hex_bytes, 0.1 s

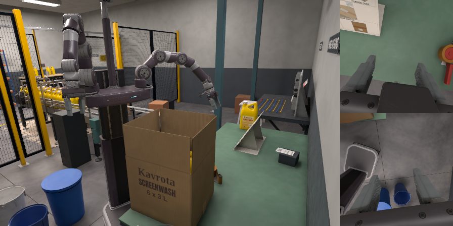R -471 264 945, 3 99 -13, -48 -11 -87, 60. L 357 415 1519, 36 90 -23, -56 1 -83, 75. Base. Camera 806, -1 29 96, 100 3 0

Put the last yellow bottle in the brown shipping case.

8008008008008008005B580080080080080080033379E8EA800
